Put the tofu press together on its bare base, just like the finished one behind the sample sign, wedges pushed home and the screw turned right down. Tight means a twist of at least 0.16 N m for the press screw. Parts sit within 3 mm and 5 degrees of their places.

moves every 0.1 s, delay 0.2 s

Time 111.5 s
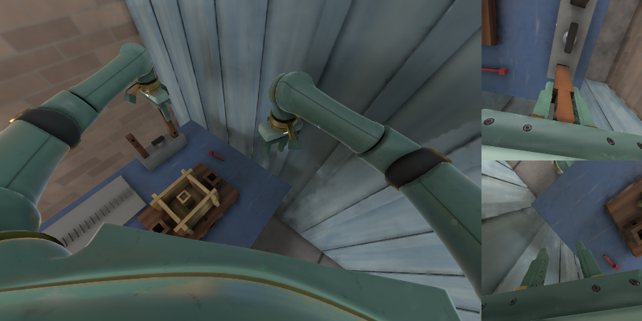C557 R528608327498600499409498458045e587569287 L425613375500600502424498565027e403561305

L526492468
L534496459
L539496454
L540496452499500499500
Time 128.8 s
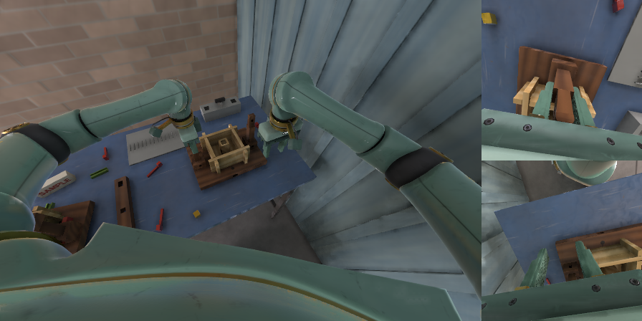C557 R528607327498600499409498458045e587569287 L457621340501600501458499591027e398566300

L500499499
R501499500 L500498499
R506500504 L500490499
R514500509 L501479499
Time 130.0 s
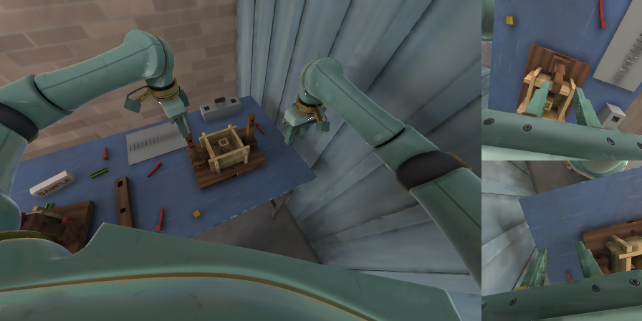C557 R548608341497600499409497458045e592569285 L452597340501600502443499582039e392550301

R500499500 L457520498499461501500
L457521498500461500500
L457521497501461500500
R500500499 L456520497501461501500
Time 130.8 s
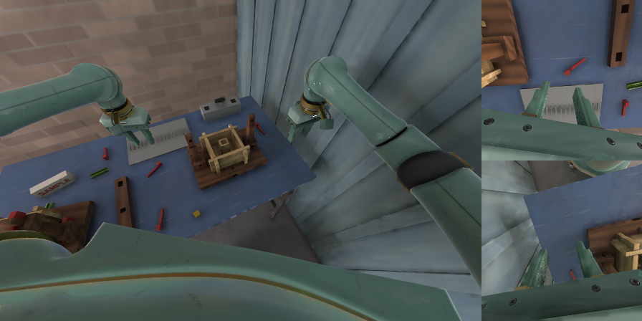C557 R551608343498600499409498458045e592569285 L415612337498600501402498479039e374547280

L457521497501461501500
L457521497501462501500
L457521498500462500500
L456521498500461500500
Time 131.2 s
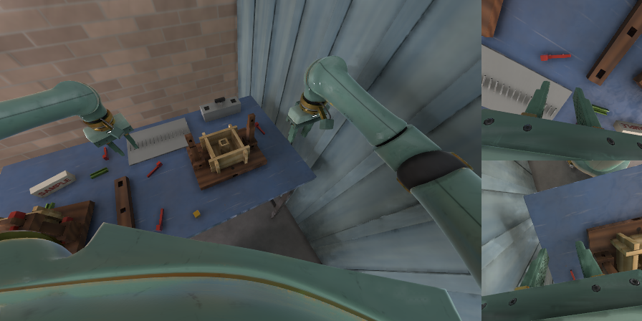C557 R551608343498600499409498458045e592569285 L396622336498600500431498428039e370546273

L456521498501461501500
L458521497501461501500
L458521498501462501500
L459521498500462500500
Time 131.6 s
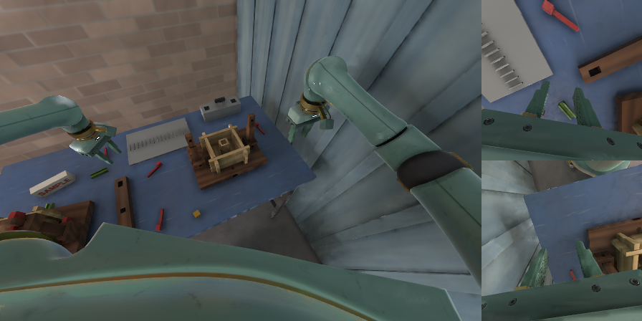C557 R551608343498600499409498458045e592569285 L377632335498600498484498401039e369547270

L463519498500466500500
L469517499501472501503
L481517499501482501500
L491517500500491501496
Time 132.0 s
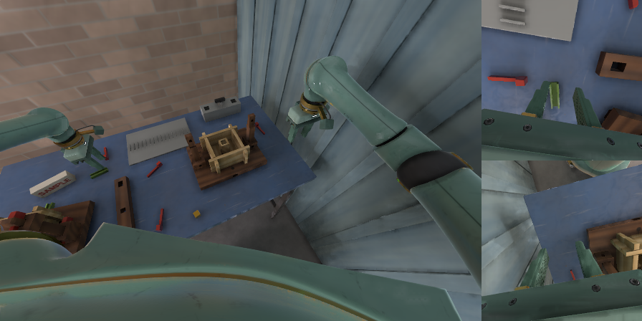C557 R551608343498600499409498458045e592569285 L359641335499600497541498409039e371551273

L498511500500497501500
hold
L500500500
hold
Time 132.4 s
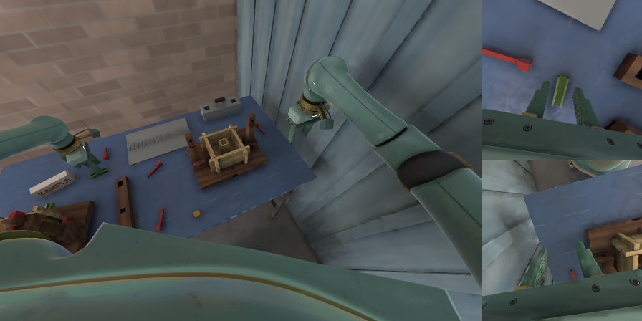C557 R551608342498600499409498458045e592569285 L354648335499600497557499418038e374556276

hold
hold
L501505499
L500512499500500499500
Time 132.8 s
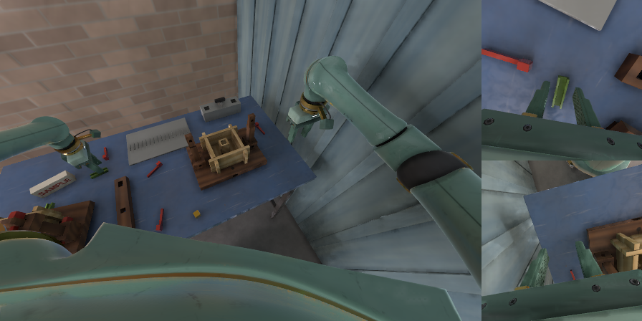C557 R551608343498600499409498458045e592569285 L353648335499600498557499418038e374556276

L500515500
L501513500
L500509499500499500500
L500504499500499500471
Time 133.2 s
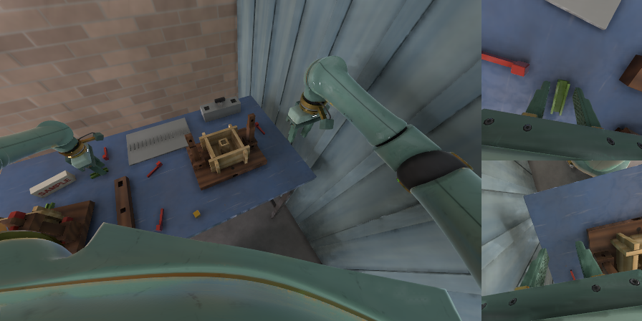C557 R551608342498600499409498458045e592569285 L354653335500600498557498418038e376559277

hold
hold
hold
L500498500
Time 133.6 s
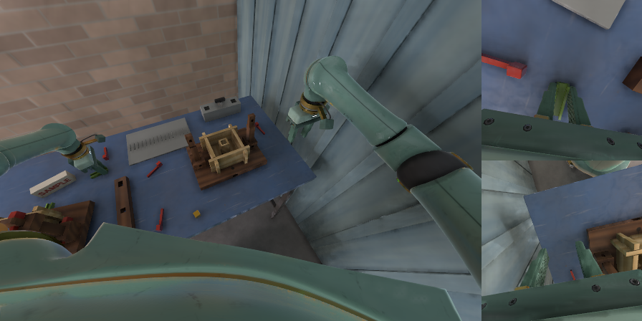C557 R551608343498600499409498458045e592569285 L354655335500600497558498418019e377561278

L501490499
L503482498500501500500
L512478494500504500500
L523479489500508500500
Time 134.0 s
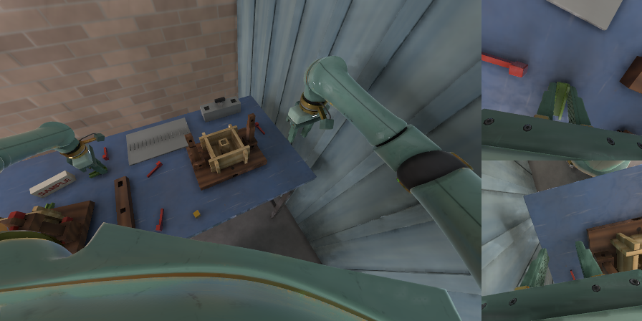C557 R551608342498600499409498458045e592569285 L354652334499600497557498418019e376559277

L537486483500512500500
L548493479500515499500
L553497478499516499500
L555497478499517499500
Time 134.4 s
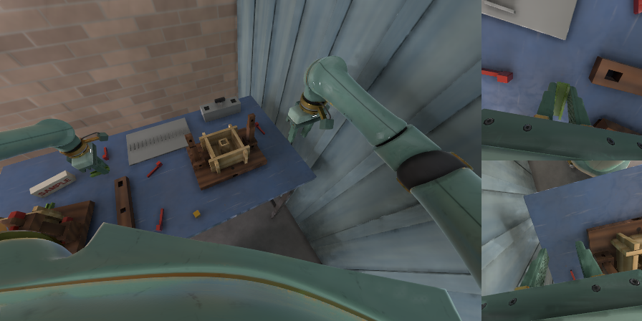C557 R551608343498600499409498458045e592569285 L366645329498600498545499411019e370550270

L556497480499518499500
L556497481499518499500
L557497483500517499500
L558498485500517499500
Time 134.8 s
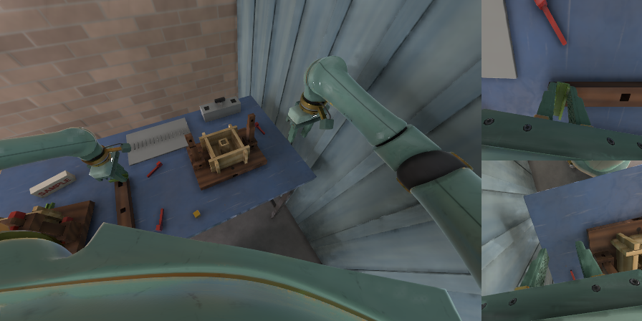C557 R551608343498600499409498458045e592569285 L390643320498600498520499402019e367546265

L558498486499518500500e507512515
L557497487499518500500
L558497489500518499500
L559498490500518499500
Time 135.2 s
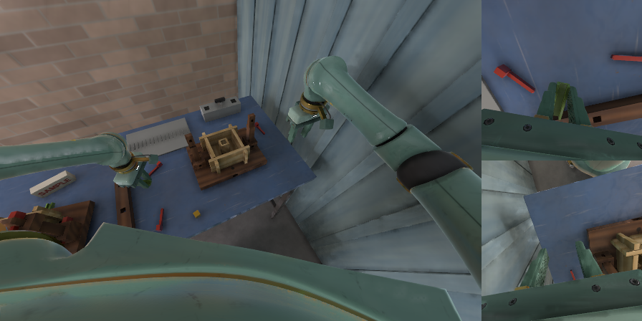C557 R551608343498600499409498458045e592569285 L418642312498600499489498401019e371552271

L559497492500517500500
L558497495500517500500
L558498497500518500500
L558498497500517500500e539520535
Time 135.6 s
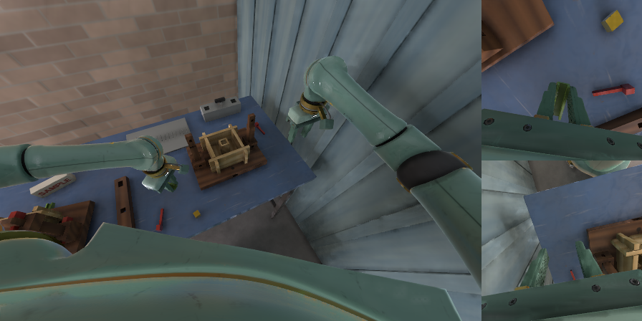C557 R551608343498600499409498458045e592569285 L441641309498600499466498406019e377560280

L559498499500517499500e545518534
L559498501500517499500
L559498502500518500500
L558498503500517500500
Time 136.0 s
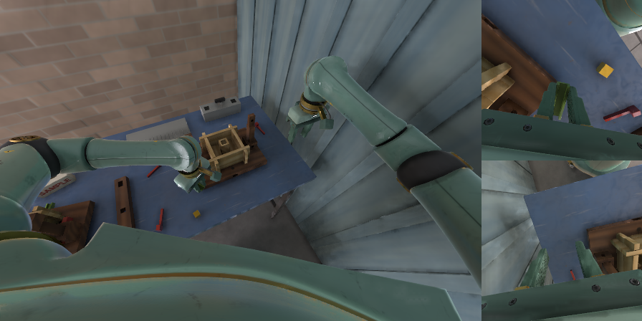C557 R551608343498600499409498458045e592569285 L467641309498600499442498418019e394570295

L556500505500516499500
L552503506500516499500
L542512506501513499500
L530520504501508499500
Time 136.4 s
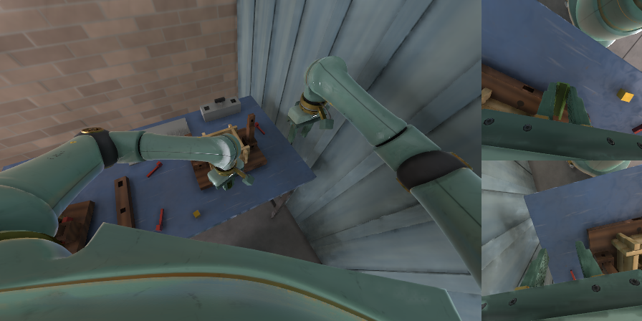C557 R551608343498600499409498458045e592569285 L492641311498600499423498436019e418575306

L515521502500504499500
L505518501
L500511500
L499503500501500500500
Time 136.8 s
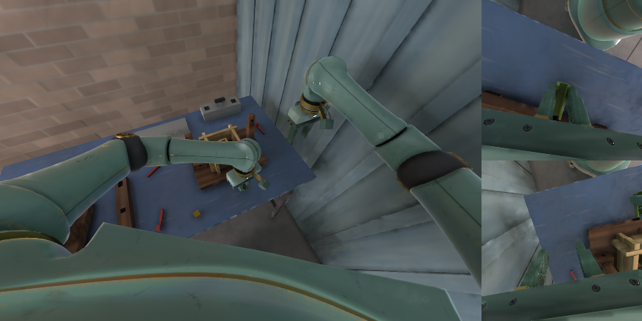C557 R551608343498600499409498458045e592569285 L503649312498600500416498445019e433580306

hold
hold
hold
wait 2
L499500500
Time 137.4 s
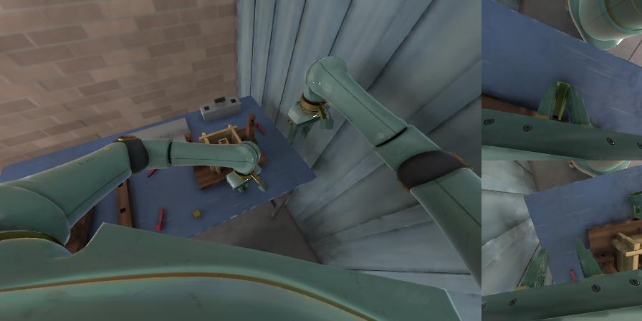C557 R551608343498600499409498458045e592569285 L503651312498600500416499445019e433581305

hold
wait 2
L500499501
L499499503
L499498504
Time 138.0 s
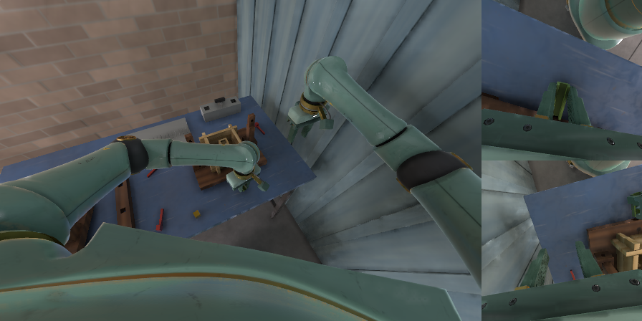C557 R551608343498600499409498458045e592569285 L503651313498600500416498445019e433581305

L499498504
L499499503
L499500502
L500499502
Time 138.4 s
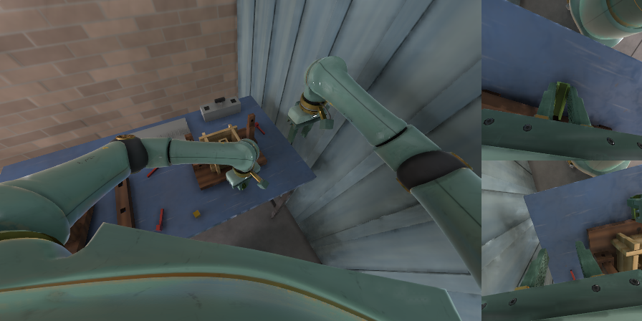C557 R551608343498600499409498458045e592569285 L503650314498600500416498445019e433581306

L500499502
hold
L498499501501504500500
L496499501500508500500
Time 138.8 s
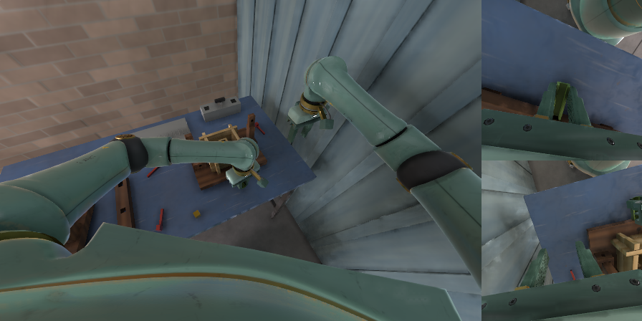C557 R551608343498600499409498458045e592569285 L502650315498600500416498445019e433581306

L495499502500509500500
L494499502501509500500
L495499503501506500500
L496499504500502500500
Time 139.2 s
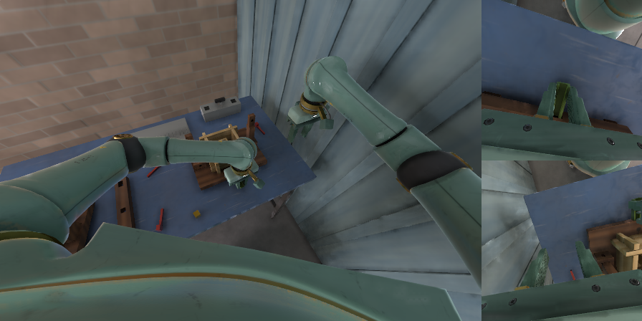C557 R551608343498600499409498458045e592569285 L501650316498600500411499455019e431580306

L497499504
L498499504
L498499504
L497499505
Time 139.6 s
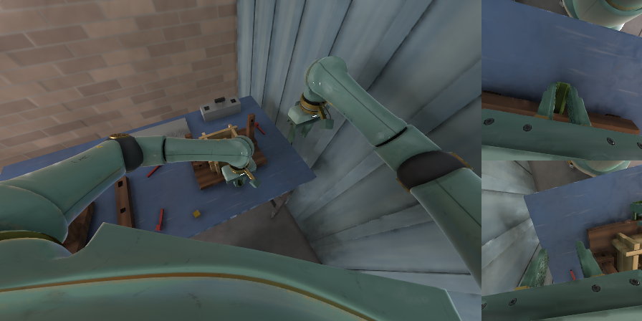C557 R551608343498600499409498458045e592569285 L499650317498600500409499458019e430580306

L497499505
L498499505
L498499505
L497499505
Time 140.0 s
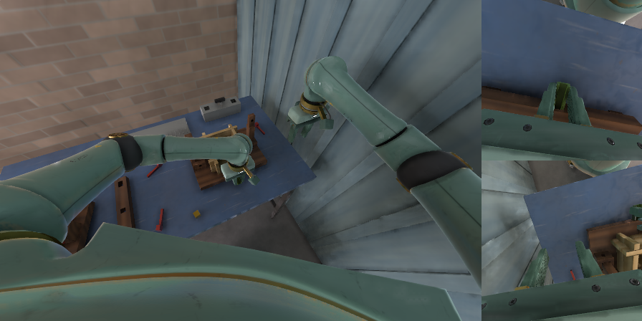C557 R551608343498600499409498458045e592569285 L498650320498600500409499458019e429580306

L497499504
L498499503
L499499502
L499500502
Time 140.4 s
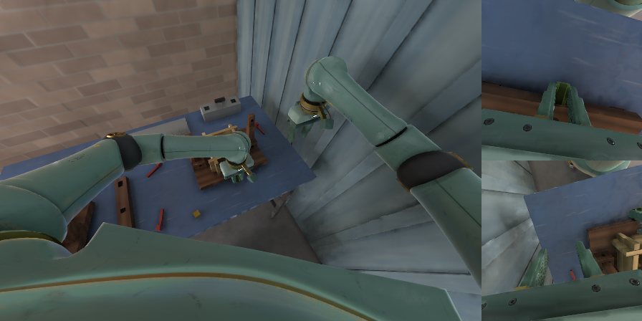C557 R551608343498600499409498458045e592569285 L497650322498600500409499458019e429579306

hold
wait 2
L500500500
hold
hold
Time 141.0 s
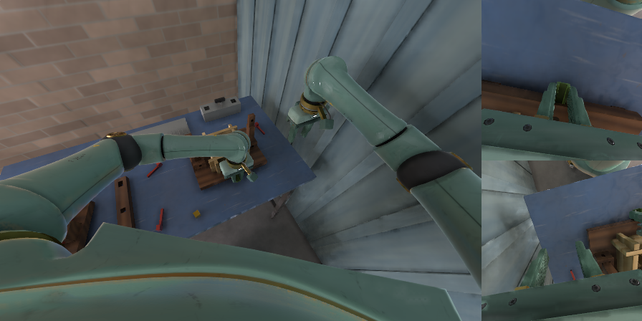C557 R551608343498600499409498458045e592569285 L497650322498600500409499458019e429579306

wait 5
L500500500500500500515
L500500500500500500512
hold
L500499499
hold
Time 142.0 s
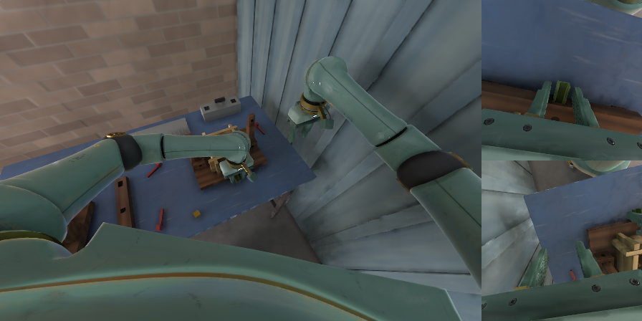C557 R551608343498600499409498458045e592569285 L497650322498600501409499458033e429579306

L499492499500501500500
L497484499
L493481495499506501500
L488481488498512502507
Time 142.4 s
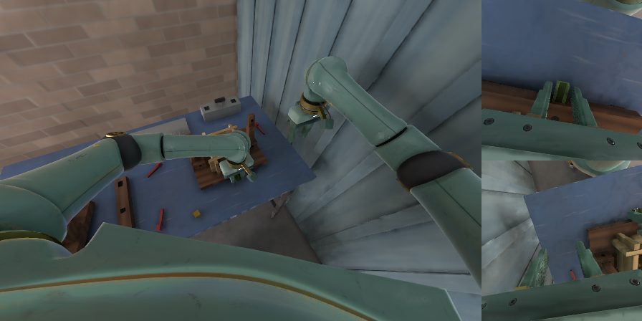C557 R551608343498600499409498458045e592569285 L497649322498600501409499458031e428578306

L480486481496520503500
L474493475494528504500
L469498470493532504500
L467499467492534504500
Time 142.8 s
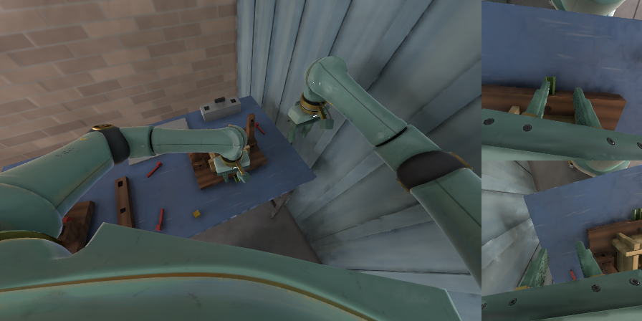C557 R551608343498600499409498458045e592569285 L491641317496600498403496476038e423574308

L467500467491535504500
L466500468491535503500
L467500469490534502500
L468500469489533502500
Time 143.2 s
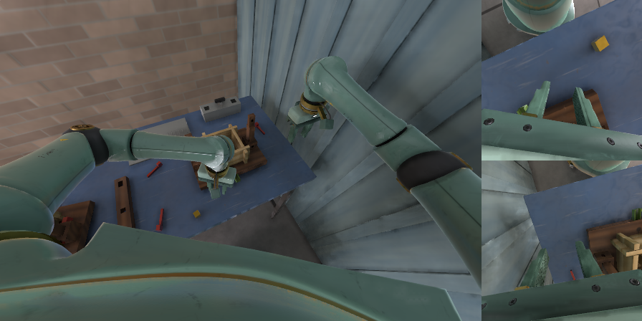C557 R551608343498600499409498458045e592569285 L477641304488599492404490527038e413573305

L473502474490528502500e485503489
L479504479492521501500
L486508487495513501500
L493512493497506501500
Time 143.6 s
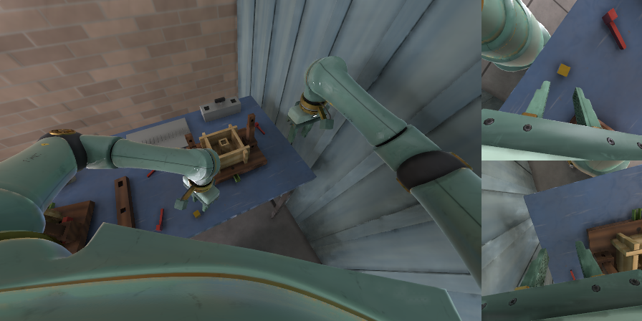C557 R551608343498600499409498458045e592569285 L464641292480597485428496569038e405573301

L498509497499502500500
hold
hold
L500506499500501500500
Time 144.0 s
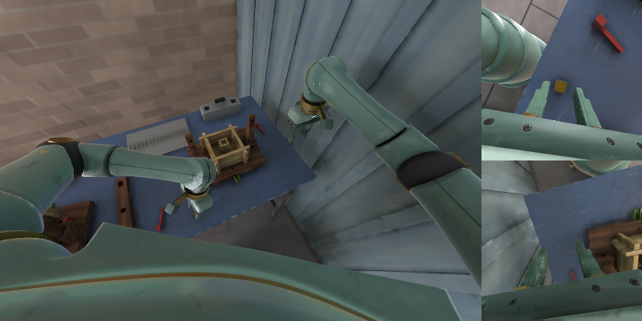C557 R551608343498600499409498458045e592569285 L460645288478596483437499578038e403575298

L500513499
L500515499
L500513499500501500500
L500509500
